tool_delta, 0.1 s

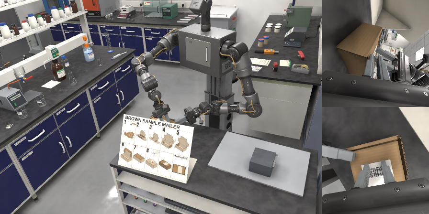R -56 1021 1382, 28 93 -23, -71 4 -70, 30. L 11 1018 1391, -92 23 -32, -21 -97 -8, 9. Base. Camera 1995, -5 54 84, 100 9 0

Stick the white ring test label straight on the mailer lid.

R505501505501500500501 L500496502502500500501 B500500500
